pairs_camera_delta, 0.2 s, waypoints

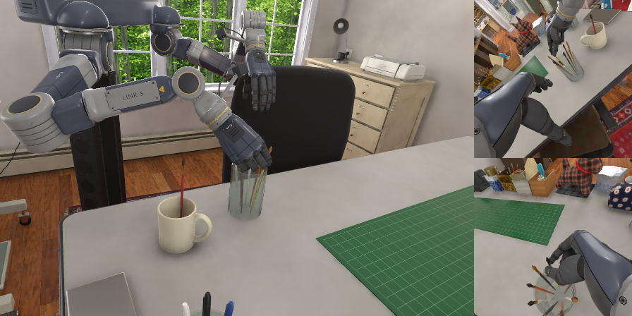R 63 4 698, 45 50 74, 50 54 -68, 0, tips 15 37 124, 16 56 125, 6 44 72, -10 40 64, -21 39 58. L 42 -168 888, -11 90 42, -27 -43 86, 96, tips 15 12 123, 21 -106 124, 4 -106 125, -13 -107 122, -28 -104 102. Camera 478, 9 -89 -45

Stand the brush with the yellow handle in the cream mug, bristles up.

R: position x=+0 y=+0 z=-1 rotation rx=+0.0 ry=+0.7 rz=-0.1 thumb thumb_x=+1 thumb_y=+2 thumb_z=-1 index index_x=+1 index_y=+0 index_z=+0 middle middle_x=+0 middle_y=+0 middle_z=-2 ring ring_x=+0 ring_y=+0 ring_z=-2 little little_x=+0 little_y=+1 little_z=-2 | L: position x=+0 y=+0 z=+0 rotation rx=-0.1 ry=+0.0 rz=+0.0
